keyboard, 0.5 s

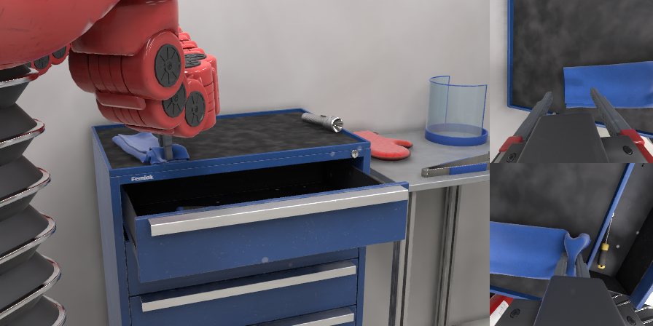R -196 417 1427, 5 100 3, 52 0 -85, 15. L -306 364 1608, 8 98 20, 51 13 -85, 76. Camera 1399, 0 30 96, 100 1 0

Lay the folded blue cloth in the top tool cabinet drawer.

R> x8 L> d6 f13 s7 k2 l1
